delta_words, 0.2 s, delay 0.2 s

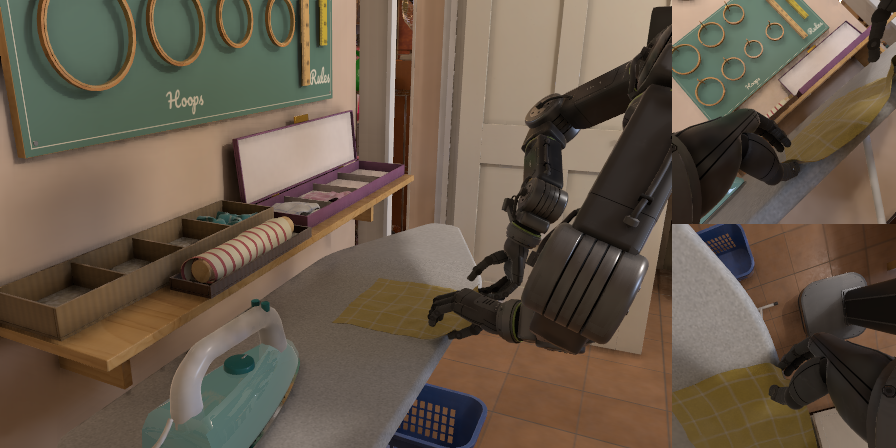R 272 455 1045, -88 48 -4, 48 88 2, 21, tips 13 24 104, 17 57 105, 4 59 105, -10 56 103, -23 57 92. L 184 459 879, -51 74 43, 57 67 -48, 23, tips 13 -23 104, 17 -57 105, 4 -59 105, -10 -56 103, -23 -58 92. Base. Camera 1366, 0 30 95, 100 0 0

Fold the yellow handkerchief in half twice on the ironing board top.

R left 1 down 1 ccw 1 tipright 3 open 2t500497501i500500500m500499500r500502500l500503500 L near 1 open 1t500502500i500500500m500501500r500497500l500498500 B500500500
